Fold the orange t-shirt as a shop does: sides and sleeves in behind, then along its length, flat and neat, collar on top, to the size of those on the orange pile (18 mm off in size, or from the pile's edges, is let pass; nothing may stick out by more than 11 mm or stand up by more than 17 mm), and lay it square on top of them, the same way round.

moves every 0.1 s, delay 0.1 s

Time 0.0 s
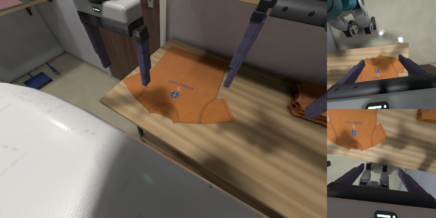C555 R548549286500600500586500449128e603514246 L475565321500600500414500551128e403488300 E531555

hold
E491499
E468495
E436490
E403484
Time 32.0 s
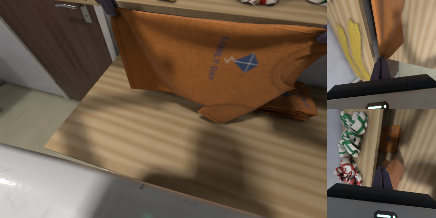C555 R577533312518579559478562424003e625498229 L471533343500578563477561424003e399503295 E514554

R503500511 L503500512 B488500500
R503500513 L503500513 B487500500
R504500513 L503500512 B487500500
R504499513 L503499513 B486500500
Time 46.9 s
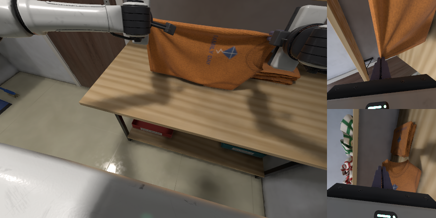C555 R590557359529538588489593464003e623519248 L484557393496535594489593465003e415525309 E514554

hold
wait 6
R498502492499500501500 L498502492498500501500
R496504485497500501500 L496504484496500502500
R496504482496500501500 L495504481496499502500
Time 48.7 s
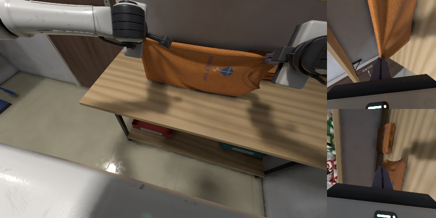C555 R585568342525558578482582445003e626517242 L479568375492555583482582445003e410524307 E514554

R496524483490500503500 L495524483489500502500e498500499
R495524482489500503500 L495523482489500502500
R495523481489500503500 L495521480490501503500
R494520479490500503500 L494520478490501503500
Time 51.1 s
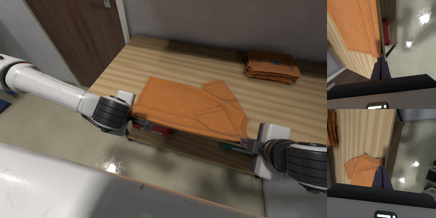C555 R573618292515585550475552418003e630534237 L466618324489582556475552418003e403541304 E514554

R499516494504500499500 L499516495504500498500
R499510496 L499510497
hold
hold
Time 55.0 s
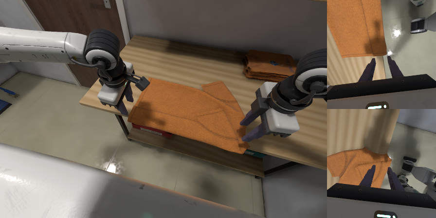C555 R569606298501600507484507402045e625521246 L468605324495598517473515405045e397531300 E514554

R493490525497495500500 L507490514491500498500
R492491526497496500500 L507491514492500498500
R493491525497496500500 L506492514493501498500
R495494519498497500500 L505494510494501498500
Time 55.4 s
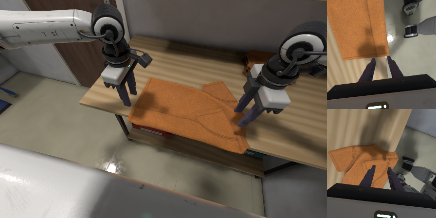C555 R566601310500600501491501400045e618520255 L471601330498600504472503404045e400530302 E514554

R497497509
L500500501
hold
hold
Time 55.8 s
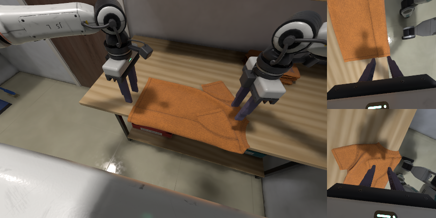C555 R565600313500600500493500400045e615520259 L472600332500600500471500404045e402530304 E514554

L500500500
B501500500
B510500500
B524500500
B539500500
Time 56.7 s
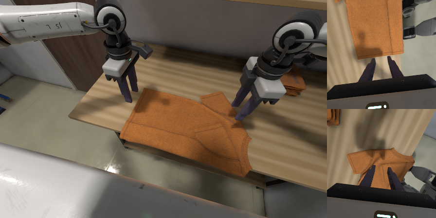C555 R565600313500600500492500400045e614519256 L472600332500600500471500404045e401530301 E514555

hold
hold
hold
hold
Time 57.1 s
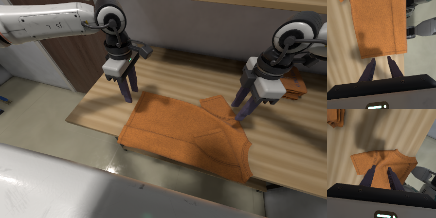C555 R565600313500600500492500400045e615520259 L472600332500600500471500404045e402530304 E514554

hold
hold
hold
R499503510500501500490 L502503507500500500487
R499507520500503500500 L504507514
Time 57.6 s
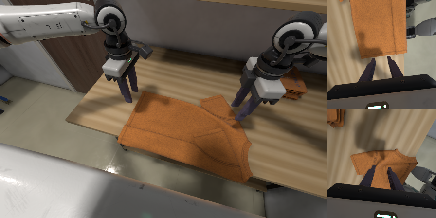C555 R565600313500600500492500400045e615520258 L472600332500600500471500404045e402530304 E514554

R498511527500504500500 L505511519
R498512530500505500500 L506512521
R498514532500506500500 L507514522
R498516533501506500500 L507516522
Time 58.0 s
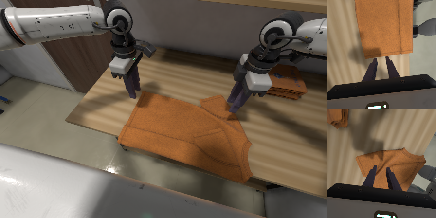C555 R564604324500600499487499401035e609523265 L474604339500600499471499404032e407532306 E514554

R499518532501506500500 L506518520501501500500
R500519530501506500500 L505519518
R500519526501506500500 L504519515
R501519523501505500500 L504520513
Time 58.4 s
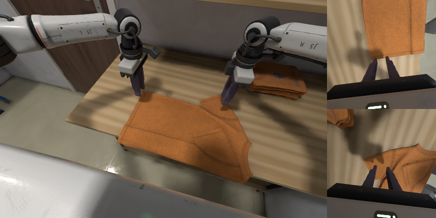C555 R564612337500600499478499403035e598529273 L476612348500600500471499404032e413535309 E514554

R501519519501503500500 L503519510
R501518516501502499500 L503518508
R501515512501502499500 L502515506
R501513509501502500500 L501513504
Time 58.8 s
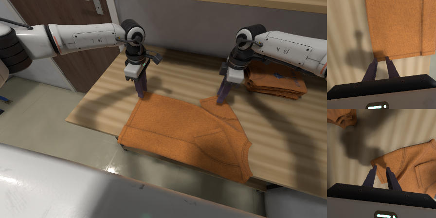C555 R564620346500600499472499404035e589536278 L478620353500600500471500404032e418539310 E514554

R501508505 L501507502
hold
hold
hold
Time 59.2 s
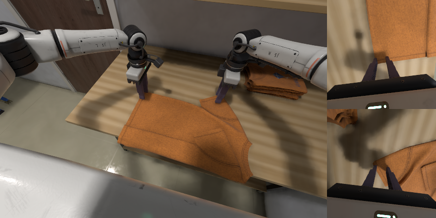C555 R564624348500600500470499404035e586539279 L478624354500600500471500404032e419541311 E514554

R500502500 L500502500
R501505499 L499504500500500499500
R501506499500500499500 L499506499
R501505499 L500505499
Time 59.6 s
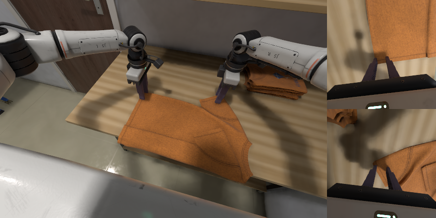C555 R564624348500600500471500404035e587539279 L478624354500600500471500404032e419542310 E514554

L500503500
R500501500 L500501500
hold
hold
hold
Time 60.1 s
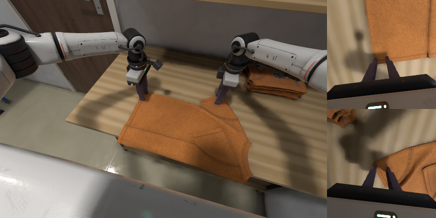C555 R564626348501600500470500404035e586539279 L478626354500600500471500404032e418542310 E514554

R500502500 L500501500
L500502500
R500502500
R500503500 L500503500
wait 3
R500503500
hold
hold
R500504500500500500493 L500503500499500500494
hold
R500503500 L500503500500500500500
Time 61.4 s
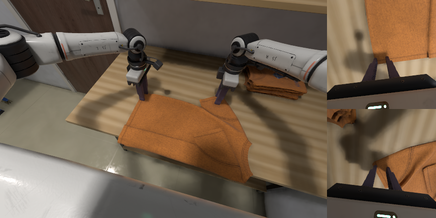C555 R564626348501600500470501404035e586540279 L478626354500600500471500404032e419542311 E514554

hold
hold
hold
R500503500500500500496 L500503500500500500495
hold
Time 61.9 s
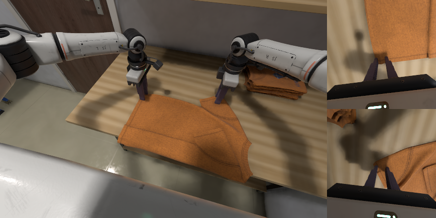C555 R564626348501600500470501404029e586540279 L478626354500600500471500404026e419542311 E514554

L500504500
R500504500
R500504500500500500494 L500503500500500500496
R500503500
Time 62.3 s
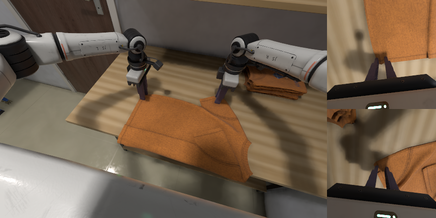C555 R564626349501600501470501404019e587540279 L478626354500600500471500404018e419542311 E514554

hold
hold
R500504500499500500495 L500504501499500500494
hold
R500504500500500500500 L500503500
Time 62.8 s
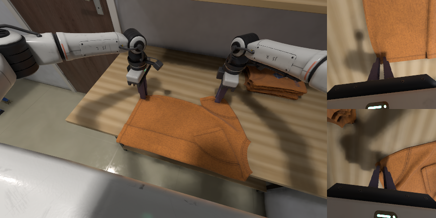C555 R564626349501600500470501404015e586540279 L478626354500600500471500404012e419542311 E514554

hold
R501504500500500500495 L500504500500500500497
hold
R500503500
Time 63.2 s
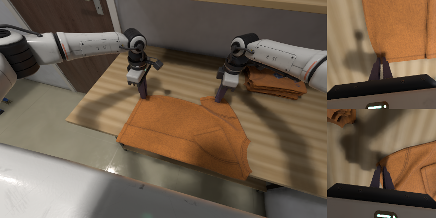C555 R564626348501600501470501405010e587540279 L478626354500600500471500404009e419542311 E514554

hold
R501504500500500500497 L499503501500500500497
hold
R501504500499500500503 L499504500500500500504
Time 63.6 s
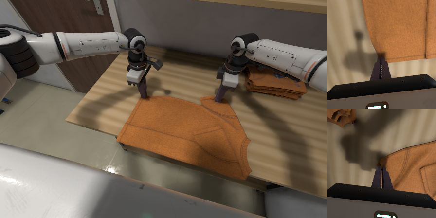C555 R564626348500600501470501405005e587540279 L478626354500600500471500404003e419542311 E514554

hold
R500504500500500500495 L499504500500500500495
hold
hold
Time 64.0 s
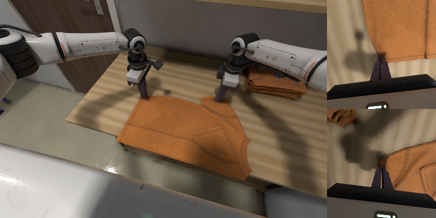C555 R564626348500600501470501405006e587540279 L478626354500600500470500404003e419542311 E514554

R501503500
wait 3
R501504500
hold
hold
R501501501502500499500 L500501501502500499500
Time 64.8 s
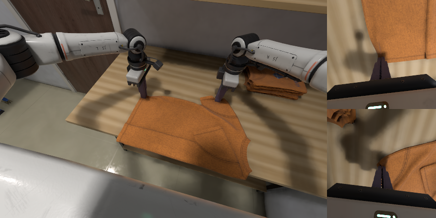C555 R564626348500600501470501405003e587540279 L478626354500600500470500404002e419542311 E514554

R501499502504500498500 L500499503504500499500
R502497503506500498500 L500496505507500498500
R502495504507500498500 L501494505508500498500
R501494505509500497500 L502495506509500497500
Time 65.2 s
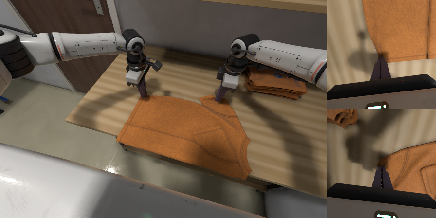C555 R565625349502600506470507405003e590538277 L478625355502600506470506405002e416542309 E514554

R501495507510500497500 L503497507510500497500
R502496508511500497500 L502498509511500497500
R503495509511500497500 L502498510511500496500
R503496510511500497500 L502498511511500496500
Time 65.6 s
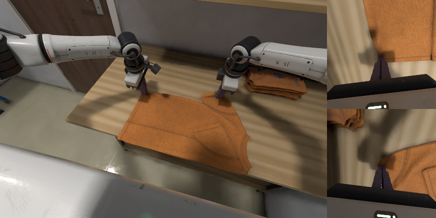C555 R565623352507598521471522407003e595534275 L479623358506598521471522407002e411541308 E514554

R503497512511500497500 L503498512511500496500
R503498512510500497500 L503498512510500497500
R502498511509500497500 L504499511509500497500
R502498510508500497500 L503499510508500498500
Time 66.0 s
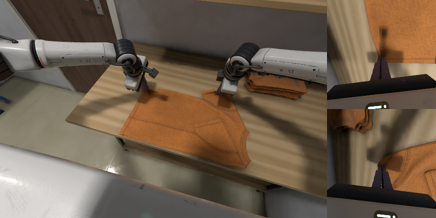C555 R567622356511593536472538412003e598533274 L480622363511593536473538412002e407542306 E514554

R503499508506499498500 L502499509507500498500
R502500505504500499500
hold
L500500500
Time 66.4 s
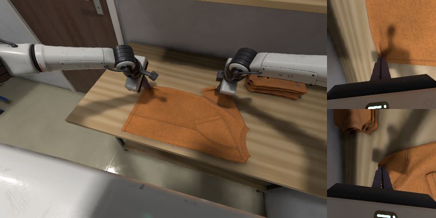C555 R568621360514589544474546415003e598532273 L481622366514589544474547415002e406543305 E514554

hold
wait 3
R499494496 L500498499
R498487493 L500496498501500500500
R497484490501499500500 L499495497
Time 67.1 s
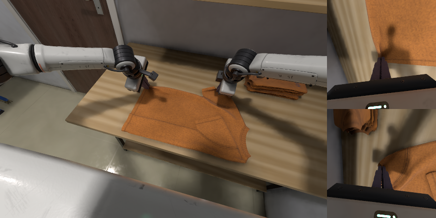C555 R567620359514588545474547416003e599532273 L481622366514589544474546415002e406543305 E514554

R497483489 L499495496501500500500
R496483487501500499500 L499494495502500499500
R496482486501500499500 L498494495
R495483484501500500500 L497495494501499500500
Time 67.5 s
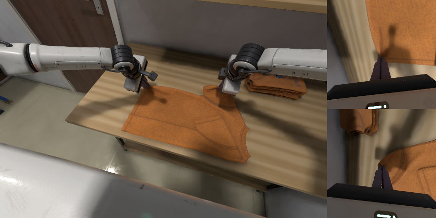C555 R566613354514588546475548416003e603527270 L481619364515587546474548416002e404542304 E514554

R495484483501500500500 L498495493501499500500
R495485481502500499500e507485492 L499495492502500500500
R494485478502500499500 L498495492502500499500
R493486476502500499500 L497496490502500499500
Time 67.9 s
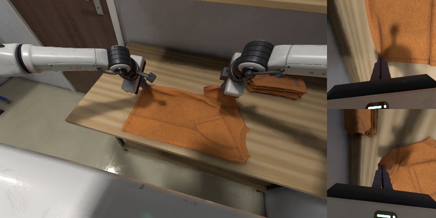C555 R564605347515586548475551417003e606521267 L480617361514586548475550417002e402542303 E514554

R493487475502500499500 L497496489502500499500
R492489474503499499500 L497497488502499500500
R492492474503499499500 L498498488502499500500
R493497473502500499500 L497500489502500499500
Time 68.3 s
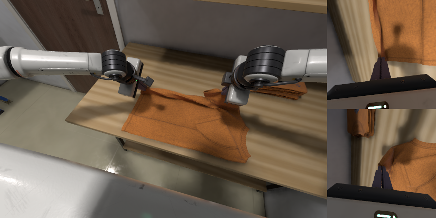C555 R560599336515584552477554419003e610517263 L479615357515585551476553419002e398542301 E514554

R493502473502500499500 L497501489502500499500
R492508473503500499500 L497502489503500500500
R492513473503500499500e498505503 L497504489503500500500e495500496
R492515474503500499500 L497506490502500499500
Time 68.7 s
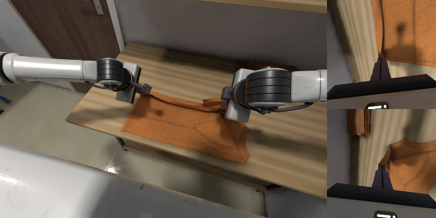C555 R557600324516581556477558422003e612518261 L478615352516583554477556421002e396543299 E514554

R492516475503500499500 L497506491502500499500
R493517476502500499500 L497506491502500499500
R494517478502500499500 L498505492502500499500
R495518481 L498506493502500500500
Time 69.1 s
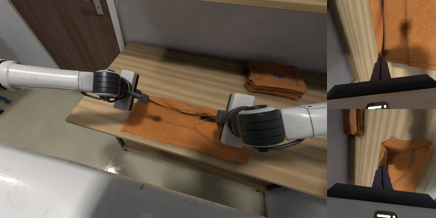C555 R554607312517579559478562424003e610522264 L476618347517581557477559423002e393544297 E514554

R495518483502500500500 L498506494502500500500
R496517485 L498506495
R496516487501500499500e491514508 L498506496501500499500
R497515490501500499500e491511508 L499505497502500499500
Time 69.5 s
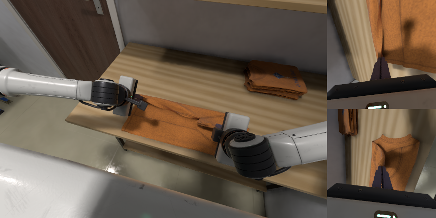C555 R551615305517577561478564426003e607530267 L475620345517579559478561424002e392546295 E514554

R497513492 L499505497
R498511493501500500500 L499504497
R498510494 L500503498
R499505497 L500502499501500500500
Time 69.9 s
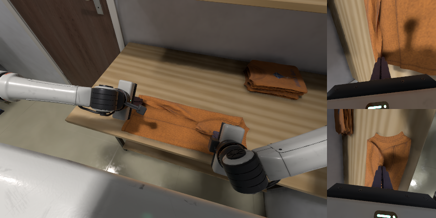C555 R550620301518576562479565427003e604535269 L475622343518578560478563425002e392547295 E514554

R500502499 L500501500
hold
hold
R500498500500500500514 L500499500500500500514
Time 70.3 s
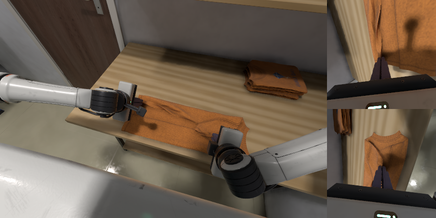C555 R550622300518576562479565427003e604536270 L475623343518578561478563426002e392547294 E514554

R500497500500500500519 L500497500500500500520
R500496500 L500496501
R500497500501500500527 L500496501500500500523
R500497500 L500497500
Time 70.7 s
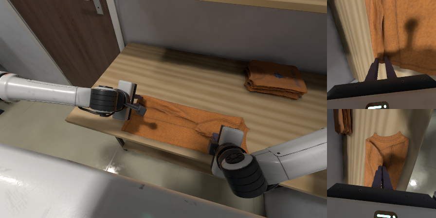C555 R550620300518576563479565427010e604536270 L475621343518578561478563426029e392547294 E514554

R500497500500500500514 L500497499500500500505
R499497498 L499497497
R498497494 L499497494
R498497491 L498497492
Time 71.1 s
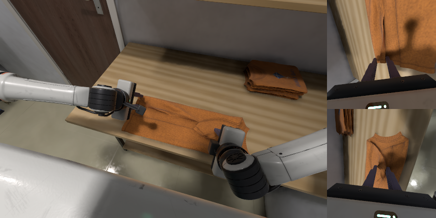C555 R550619299518576563479565427034e604535269 L475620342518578561478563426034e391546294 E514554

R498496490499500500500 L497496490499500500500
R498495490496501501500 L497494489496500501500
R498495491493501502500 L497493490494500502500
R499494492491500502500 L497492489492500503500
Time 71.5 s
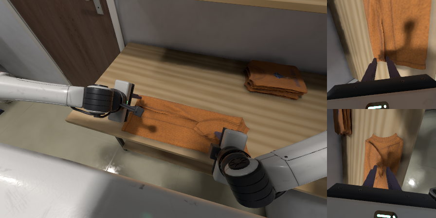C555 R549617295518578560478562425034e604535270 L474618338517580558477560423034e390545293 E514554

R500493492489500503500 L497491489490500503500
R501492492488500503500 L498490491489500503500
R501491493488500503500 L499489494489500503500
R503489494488500504500 L500488495489500504500e507487508
